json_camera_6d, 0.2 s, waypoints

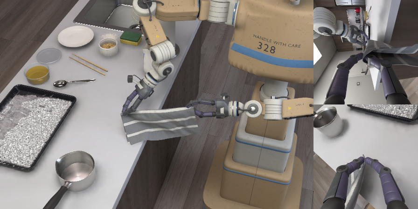R -124 24 1745, -63 73 28, -24 -52 82, 0, tips 0 -11 148, 0 4 148. L 129 15 1692, -97 -1 23, 15 71 68, 0, tips 0 2 146, 0 -11 148. Camera 2239, -2 -71 -71
{"right": {"position": [-0.124, 0.024, 1.745], "rotation": [-0.741, -0.450, -0.498, -0.236, -0.521, 0.820], "gripper": 0.000, "thumb": [0.000, -0.011, 0.148], "index": [0.000, 0.004, 0.148]}, "left": {"position": [0.129, 0.015, 1.692], "rotation": [0.172, -0.699, 0.694, 0.151, 0.715, 0.683], "gripper": 0.000, "thumb": [0.000, 0.002, 0.146], "index": [0.000, -0.011, 0.148]}}

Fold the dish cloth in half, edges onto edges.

{"right": {"position": [-0.105, 0.012, 1.815], "rotation": [-0.812, -0.488, -0.321, -0.061, -0.475, 0.878], "gripper": 0.000, "thumb": [0.000, 0.011, 0.137], "index": [0.000, -0.023, 0.133]}, "left": {"position": [0.137, 0.020, 1.722], "rotation": [0.181, -0.701, 0.690, 0.155, 0.713, 0.684], "gripper": 0.000, "thumb": [0.000, -0.030, 0.123], "index": [0.000, 0.036, 0.111]}}
